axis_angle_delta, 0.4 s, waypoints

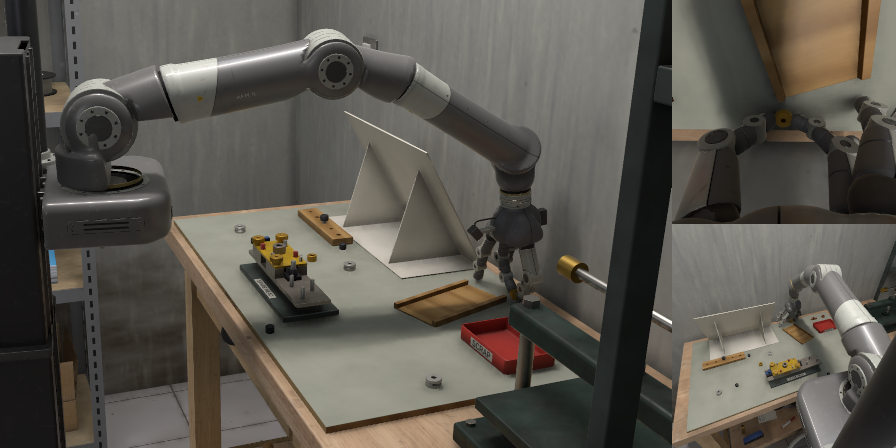R 830 -10 37, 12 2 -99, -10 100 1, 19, tips 0 -23 175, 30 99 174, 0 20 176, -30 102 173. Base. Camera 55 -1498 707, 25 91 -32, 97 -25 3

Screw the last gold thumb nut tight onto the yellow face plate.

position: -0.1 0.1 0.5; gripper: 0.5; thumb: 0.0 0.7 -0.2; index: 0.0 -0.4 0.2; middle: 0.0 -1.0 -0.3; ring: 0.0 -0.7 0.3
base: 0.0 0.0 0.0
